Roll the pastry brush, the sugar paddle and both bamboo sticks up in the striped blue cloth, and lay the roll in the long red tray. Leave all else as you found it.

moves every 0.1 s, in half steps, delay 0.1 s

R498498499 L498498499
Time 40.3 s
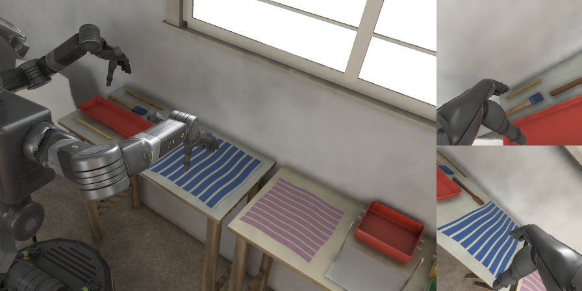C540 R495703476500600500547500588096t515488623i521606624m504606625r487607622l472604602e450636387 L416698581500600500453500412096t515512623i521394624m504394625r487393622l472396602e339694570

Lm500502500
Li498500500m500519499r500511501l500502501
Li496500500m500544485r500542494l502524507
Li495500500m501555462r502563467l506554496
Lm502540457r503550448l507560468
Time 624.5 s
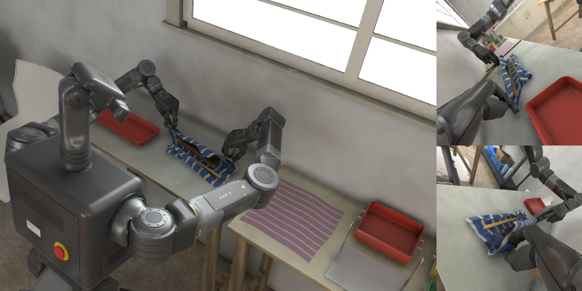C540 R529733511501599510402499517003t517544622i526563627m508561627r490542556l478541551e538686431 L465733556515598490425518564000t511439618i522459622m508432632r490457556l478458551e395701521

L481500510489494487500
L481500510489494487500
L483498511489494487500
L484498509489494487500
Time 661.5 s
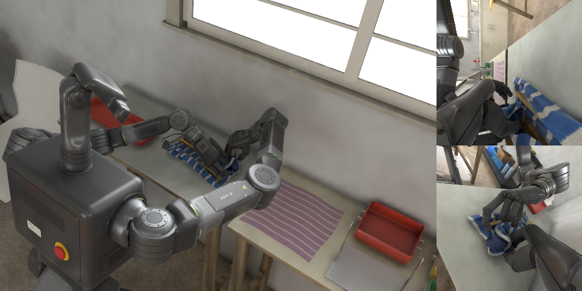C540 R532733510502599510402500517003t515542622i526559626m508560627r490542556l478541551e539685430 L518734501562575523464500593056t514488624i524418625m506418625r490459566l479461560e409721507

hold
hold
hold
hold
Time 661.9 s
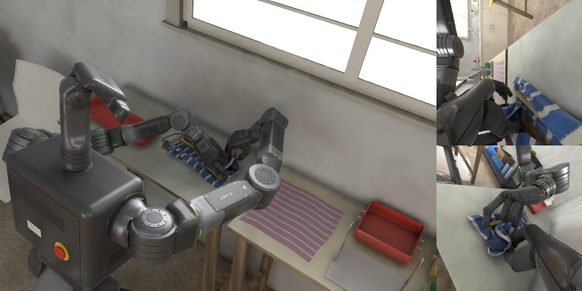C540 R532733510502599510402500517003t515542622i526559626m508560627r490542556l478541551e539685430 L518734501562575524464500593056t514488624i524418625m506418625r490459566l479461560e409721507

hold
Lt501494500i500505500m500505500
hold
Li500505500m500505500
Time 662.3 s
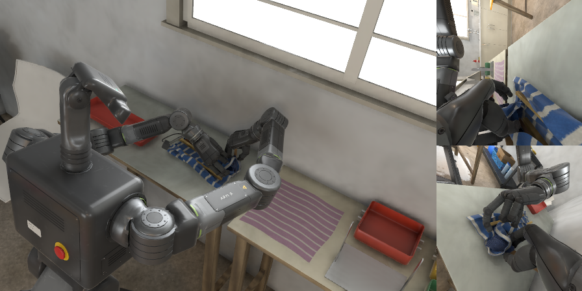C540 R532733510502599510402500517003t515542622i526559626m508560627r490542556l478541551e539685430 L518734501562575524464500593051t515486624i524420625m506420625r490459566l479461560e409721507

Lt500496500i500505500m500505500
Lt500496500i500505500m500505500
Lt500496500i500505500m500505500
Lt500496500i500505500m500505500
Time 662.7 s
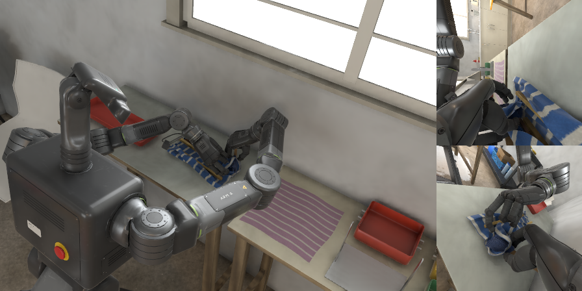C540 R532733510502599510402500517003t515542622i526559626m508560627r490542556l478541551e539685430 L518734501562575524464500593040t515481625i524427625m506427625r490459566l479461560e409721507

Lt500496500i500505500m500505500
Lt500495500i500505500m500505500
Lt501495500i500505500m500505500
Lt500495500i500505500m500505500
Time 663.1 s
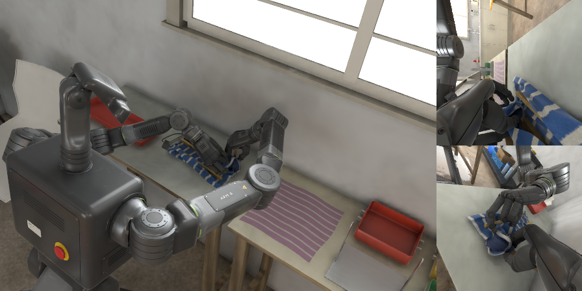C540 R532733510502599510402500517003t515542622i526559626m508560627r490542556l478541551e539685430 L518734501562575524464500593029t515476625i524433625m506433625r490459566l479461560e409721507

Lt500495500i500505500m500505500
Lt500495500i500505500m500505500
Lt500495500i500505500m500505500
Lt500495500i500505500m500505500
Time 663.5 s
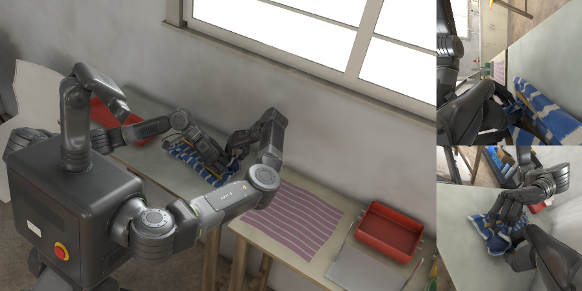C540 R532733510502599510402500517003t515542622i526559626m508560627r490542556l478541551e539685430 L518734501562575524464500593016t515470625i524439625m506439625r490459566l479461560e409721507

Lt500495500i500505500m500505500
Lt500495500i500505500m500506500
Lt500494500i500506500m500506500
Lt500494500i500506500m500506500
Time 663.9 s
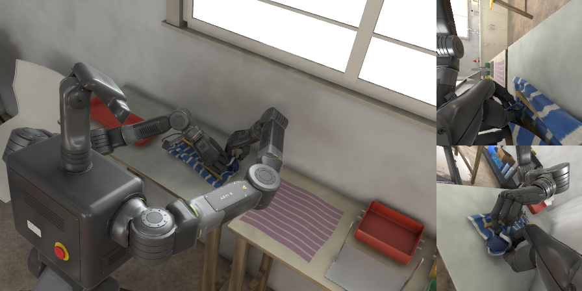C540 R532733510502599510402500517003t515542622i526559626m508560627r490542556l478541551e539685430 L518734501562575524464500593004t515464625i524445626m506446626r490459566l479461560e409721507

Lt500494500i500506499m500506500
Lt500493499i499506498m500506499
Lt500492499
Lt501483494i497507498m499509495r500500499l500500499
Lt504467485i495514494m497516490r500500497l500500497
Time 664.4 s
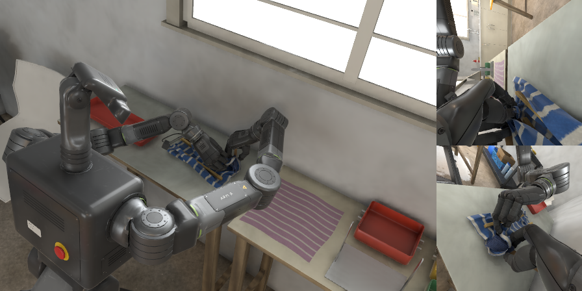C540 R532733510502599510402500517003t515542622i526559626m508560627r490542556l478541551e539685430 L518734501562575524464500593000t515462626i525450625m507449627r490459566l479461560e409721507

Lt506455473i492522489m496523484l501500497
Lr500500497
Lr500500497l501499497
Lt506456474m497523485
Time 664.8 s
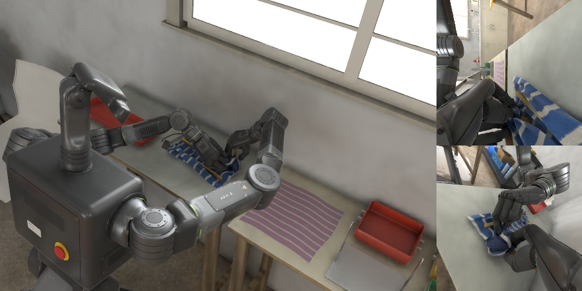C540 R532733510502599510402500517003t515542622i526559626m508560627r490542556l478541551e539685430 L518734501562575524464500593000t515461625i524451625m507449627r490459562l479461557e409721507

Lr500500497l500500498
Lr500499497l500500498
Ll500500498
Lr500499498l500499498
Lr500499498
Ll500499499
Lr500499499l500499499
hold
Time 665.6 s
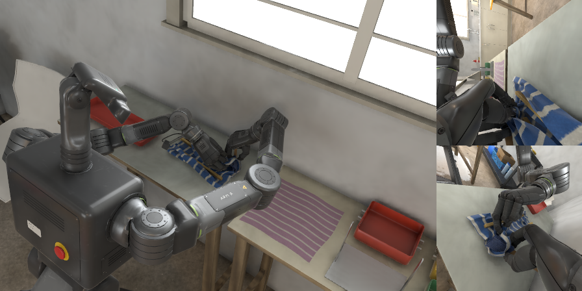C540 R532733510502599510402500517003t515542622i526559626m508560627r490542556l478541551e539685430 L518734501562575524464500593000t514461625i524451625m506449627r490457556l478459551e409721507

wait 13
L496498498
L495498497
L493498496
L490498497
L490498497
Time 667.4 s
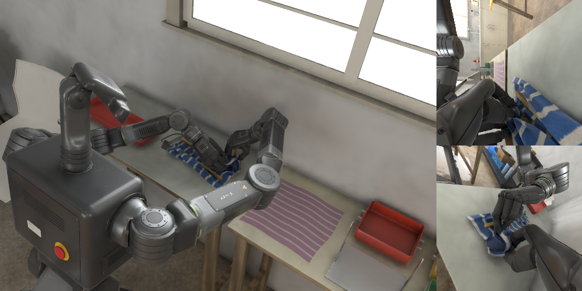C540 R532733510502599510402500517003t515542622i526559626m508560627r490542556l478541551e539685430 L517734500562575524464500593000t514461625i524451625m506449627r490457556l478459551e409721507

L490496497
L491496495
L490498497
L490500497
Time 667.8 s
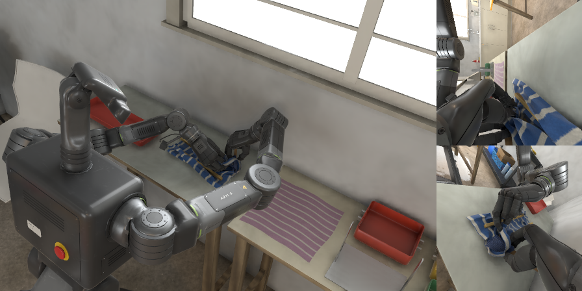C540 R532733510502599510402500517003t515542622i526559626m508560627r490542556l478541551e539685430 L515734500562575524464500593000t514461625i524451625m506449627r490457556l478459551e407721507

L489498499
L490498497
L490498497
L491498495
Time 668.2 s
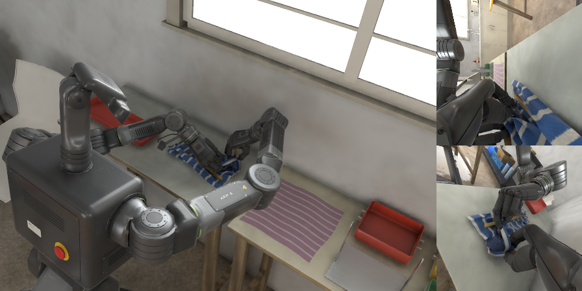C540 R532733510502599510402500517003t515542622i526559626m508560627r490542556l478541551e539685430 L514734500562575524464500593000t514461625i524451625m506449627r490457556l478459551e406722508

L490498497
L490498497
L490498497
L490496497
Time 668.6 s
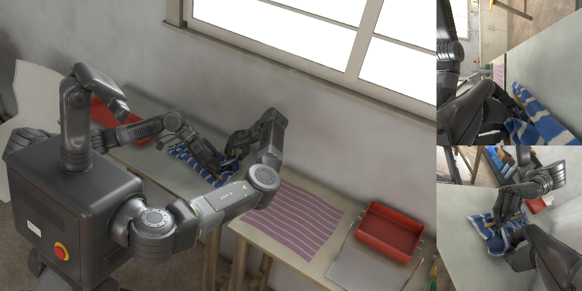C540 R531733510502599510401500517003t515542622i526559626m508560627r490542556l478541551e539685430 L512734499562575524464500593000t514461625i524451625m506449627r490457556l478459551e404722508

L490498497
L490498497
L490498497
L490498497
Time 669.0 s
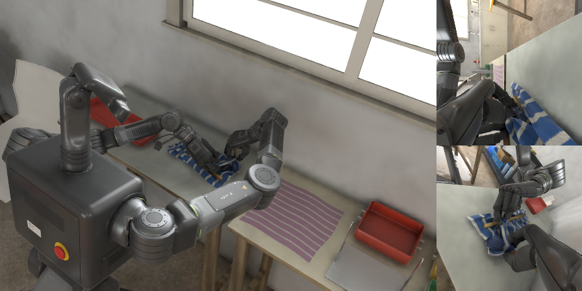C540 R531733510502599510401500517003t515542622i526560626m508560627r490542556l478541551e539685430 L511734499562575524464500593000t514461625i524451625m506449627r490457556l478459551e403723508

L489498494
L489498494
L488498496
L488500496
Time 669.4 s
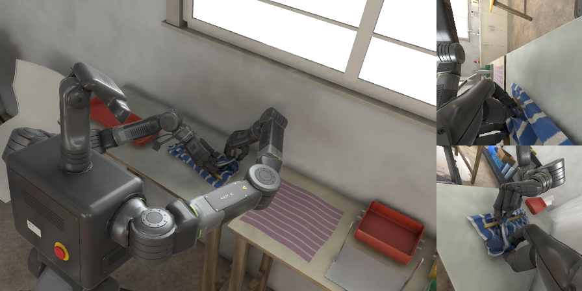C540 R531733510502599510401500517003t515542622i526560626m508560627r490542556l478541551e539686430 L510734499562574524464500593000t514461625i525451625m506449627r490457556l478459551e402723508

L487500495
L488500493
L485500494
L485500494
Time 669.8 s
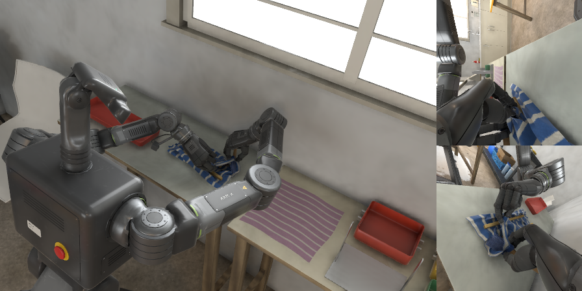C540 R531734510502599510401500517003t516542622i527561626m508560627r490542556l478541551e539686430 L509734499563574524464500593000t514461625i525451625m506449627r490457556l478459551e401723508

L485500494
hold
hold
hold
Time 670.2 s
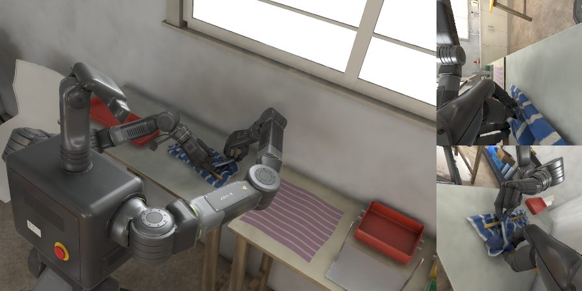C540 R531734510502599510401500517003t516543622i527562627m508560627r490542556l478541551e539686430 L507734499563574524464500593000t514461625i525451625m506449627r490457556l478459551e400723508

hold
hold
hold
hold
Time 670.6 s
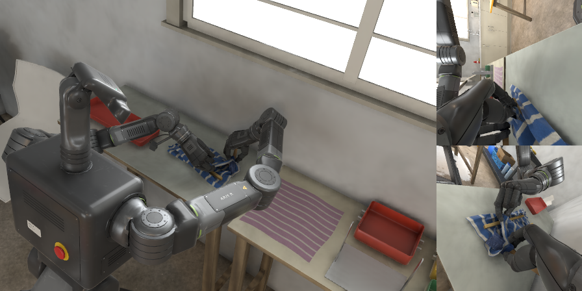C540 R531734510502599510401500517003t516543622i527561627m508560627r490542556l478541551e539686430 L507734498562574524464500593000t514461625i525451625m506449627r490457556l478459551e400723508

hold
hold
hold
hold
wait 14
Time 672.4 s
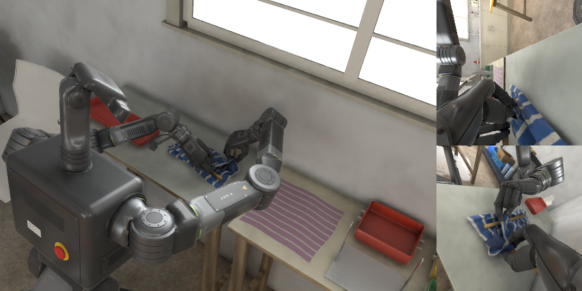C540 R531733510502599510401500517003t516543622i527561627m508560627r490542556l478541551e539686430 L507734498562574524464500593000t514461625i525451625m506449627r490457556l478459551e400723508

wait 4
L491500495
L488500496
L485500494
L485500494
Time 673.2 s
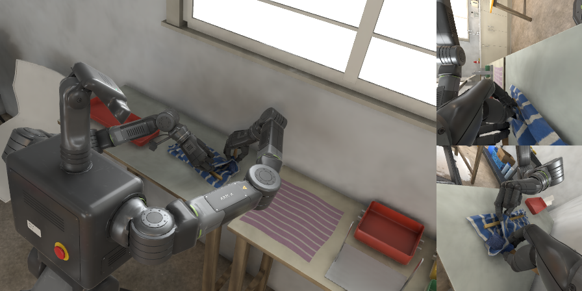C540 R531733510502599510401500517003t516543622i527561627m508560627r490542556l478541551e539686430 L507734499562574524464500593000t514461625i525451625m506449627r490457556l478459551e399724508

L484502492
L483502493
L483502493
Rt503533481i492472489m497475486r500501500l500501500 L483500493
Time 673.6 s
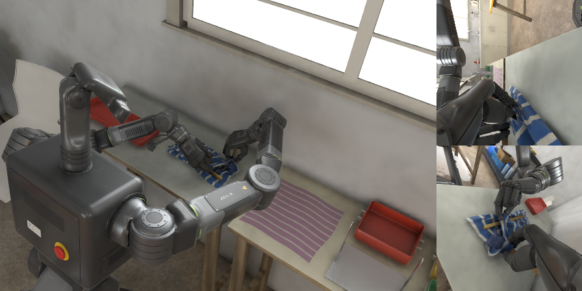C540 R530734510502599510401500517003t517543622i527563627m508561627r490542556l478541551e539686430 L506734498563574524464500593000t514461625i525451625m506449627r490457556l478459551e398724508

L482500491
L481500490
L480502491m497524484
L480502491
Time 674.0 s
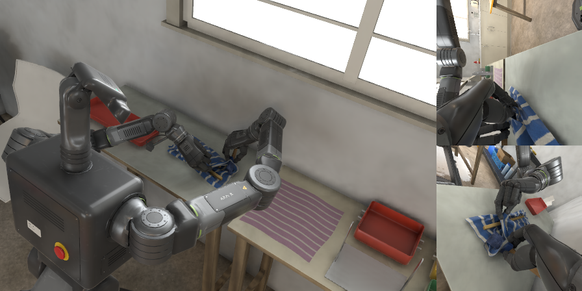C540 R530734510502599510401500517003t518544622i528564627m507561627r490543556l478542551e539686430 L504734498563574524464500593000t514460625i525451625m506449627r490457556l478459551e397724508

L480502491
L481502490
R499498497500500500500 L501498498500500500500
L502500496t507456474
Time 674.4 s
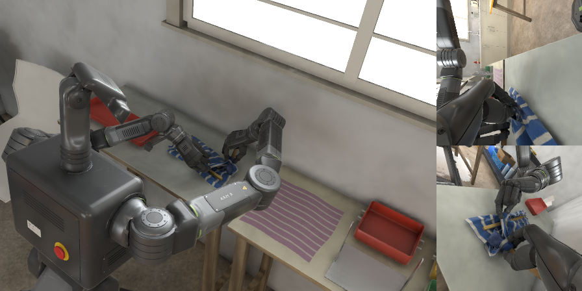C540 R529734510502599510401500517003t519544622i528565628m507560627r490543556l478542551e539686430 L503734498563574524464500593000t514460625i525451625m506449628r490457556l478459551e396724509

R503496499
hold
hold
hold
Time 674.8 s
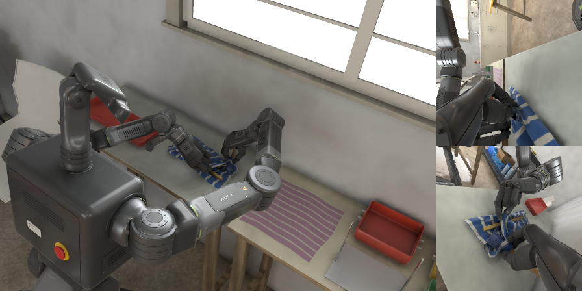C540 R529734510502599510401500517003t519543623i528563627m507560627r490543556l478542551e539686429 L504734498563574524464500593000t514460625i525451625m506449628r490457556l478459551e396724508

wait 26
L494500494499500502500
L492500494
L489498492
L487498491
L485500490
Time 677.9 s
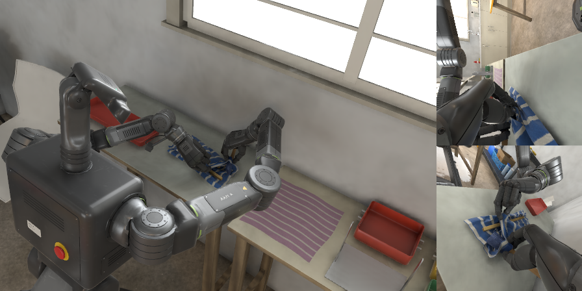C540 R528734510501600510401500517003t519543623i528563627m507560627r490543556l478542551e539686430 L504734498563574524464500593000t514460625i525451625m506449628r490457556l478459551e396724508

L486500488
L484500487
L483500489
L482502491
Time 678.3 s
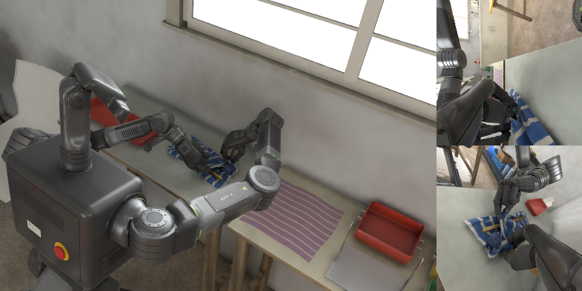C540 R528734510501600510401500516003t519543623i528563628m507560627r490543556l478542551e539686429 L503734497563574524464500593000t514461625i525451625m506449628r490457556l478459551e395725508

L483500489
L481500488
L481500488
L479502489
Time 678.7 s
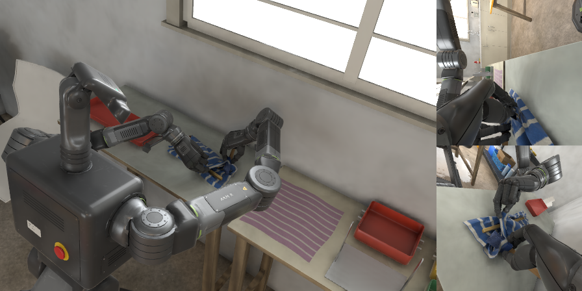C540 R527734510501600510401500516003t519544622i529564628m507560627r490543556l478542551e539686429 L502734496563574524464500593000t514461625i525451625m506449628r490457556l478459551e395725508

L480502487
L478502486
L479500484
L479500484
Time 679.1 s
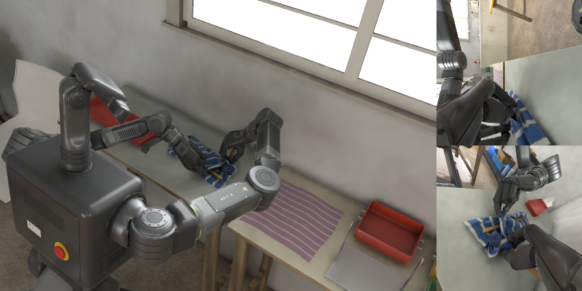C540 R527734510501600510401500516003t520545622i529565628m507560627r490543556l478542551e539686429 L501734496563574525463500593000t514460625i524451625m506449628r490457556l478459551e393725508

L479502484
L479502484
L479502484
L479502484
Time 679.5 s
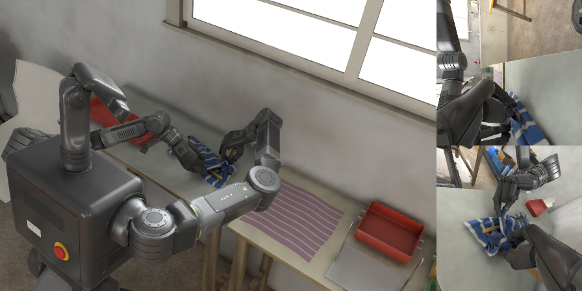C540 R527734510501600510401500516003t521545622i529566628m507560627r490543556l478542551e539686429 L500734495563573525463500593000t514460625i524451625m506449628r490457556l478459551e392725508

hold
hold
hold
hold
hold
